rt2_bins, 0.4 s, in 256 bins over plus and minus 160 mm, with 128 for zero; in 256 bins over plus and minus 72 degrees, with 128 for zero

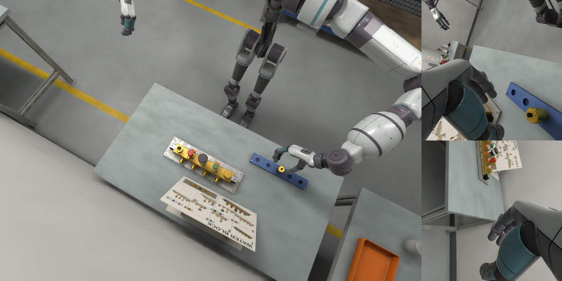R 417 -596 268, 40 -29 -87, 58 82 -1, 48, tips 22 24 153, 30 92 155, 6 92 154. L 545 440 161, 48 -13 -87, 27 96 0, 54, tips 21 -21 153, 34 -96 155, 9 -96 154. Camera 925 260 1219, -26 -15 -95, -56 83 2

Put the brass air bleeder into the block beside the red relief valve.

0 128 128 128 128 128 128 153 128 128 128 128 128 128 128 128 128 120 142 89 128 128 129 139 128 128 128 128 128 128 128 128 128
